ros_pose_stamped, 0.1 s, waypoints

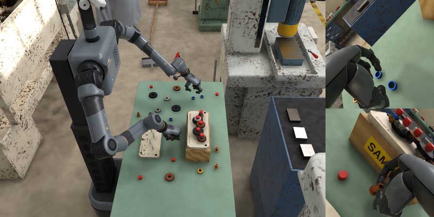R 423 -114 54, 1 0 -100, 95 30 1, 2, tips 17 32 107, 25 57 109, 6 44 71, -13 41 63. L 533 284 59, 0 0 -100, -98 21 0, 18, tips 17 -23 107, 26 -70 109, 6 -44 75, -13 -40 66. Base. Camera 528 -1193 1358, -10 71 -70, 99 9 -5
right_pose: {position: {x: 0.4233, y: -0.1137, z: 0.0541}, orientation: {x: 0.590, y: 0.807, z: 0.004, w: 0.003}}
right_gripper: {position: 0.0021}
right_thumb: {thumb_x: 0.0168, thumb_y: 0.0319, thumb_z: 0.1069}
right_index: {index_x: 0.0248, index_y: 0.0569, index_z: 0.1088}
right_middle: {middle_x: 0.0056, middle_y: 0.0440, middle_z: 0.0707}
right_ring: {ring_x: -0.0132, ring_y: 0.0407, ring_z: 0.0627}
left_pose: {position: {x: 0.5326, y: 0.2842, z: 0.0588}, orientation: {x: -0.629, y: 0.778, z: -0.001, w: 0.001}}
left_gripper: {position: 0.0179}
left_thumb: {thumb_x: 0.0172, thumb_y: -0.0226, thumb_z: 0.1074}
left_index: {index_x: 0.0261, index_y: -0.0702, index_z: 0.1089}
left_middle: {middle_x: 0.0056, middle_y: -0.0440, middle_z: 0.0752}
left_ring: {ring_x: -0.0131, ring_y: -0.0401, ring_z: 0.0665}
base: {forward: 0.0000, left: 0.0000, turn_left: 0.000}

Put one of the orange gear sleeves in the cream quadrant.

right_pose: {position: {x: 0.3747, y: -0.0998, z: 0.0880}, orientation: {x: 0.629, y: 0.777, z: 0.012, w: 0.013}}
right_gripper: {position: 0.0000}
right_thumb: {thumb_x: 0.0184, thumb_y: 0.0417, thumb_z: 0.1036}
right_index: {index_x: 0.0239, index_y: 0.0465, index_z: 0.1031}
right_middle: {middle_x: 0.0056, middle_y: 0.0440, middle_z: 0.0677}
right_ring: {ring_x: -0.0132, ring_y: 0.0407, ring_z: 0.0600}
left_pose: {position: {x: 0.5323, y: 0.2844, z: 0.0595}, orientation: {x: -0.629, y: 0.778, z: -0.001, w: 0.001}}
left_gripper: {position: 0.0184}
left_thumb: {thumb_x: 0.0175, thumb_y: -0.0220, thumb_z: 0.1071}
left_index: {index_x: 0.0258, index_y: -0.0703, index_z: 0.1090}
left_middle: {middle_x: 0.0056, middle_y: -0.0440, middle_z: 0.0753}
left_ring: {ring_x: -0.0131, ring_y: -0.0402, ring_z: 0.0670}
base: {forward: 0.0000, left: 0.0000, turn_left: -0.001}
